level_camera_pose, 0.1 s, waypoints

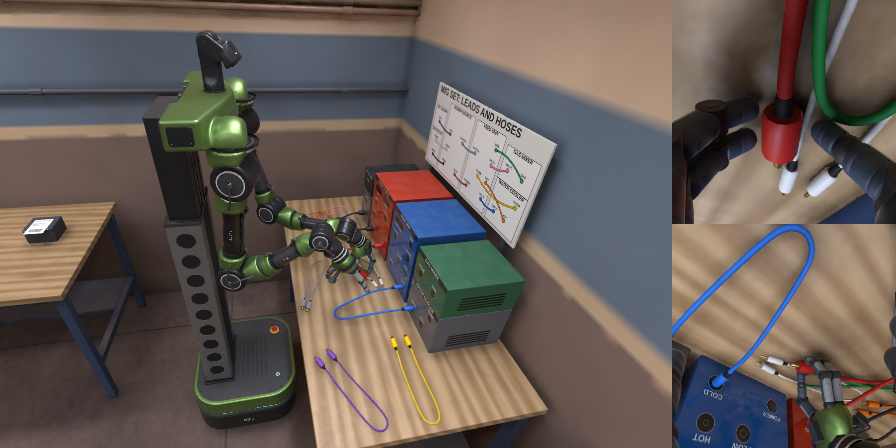R 79 879 931, 15 95 27, -88 0 48, 126, tips 0 -75 146, 12 74 146, -12 74 147. L 167 1041 1159, 13 96 -23, 86 0 51, 34, tips 0 27 146, 12 -24 146, -12 -25 147. Base. Camera 1061, 2 56 83, 100 -4 0
R520720483515595527412500548126t500500500i500500500m500500500 L542760540513596477586500551034t500500500i500500500m500500500 B500500500

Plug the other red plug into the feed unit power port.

L542761540513597478586500551008t500489500i500507501m500509500
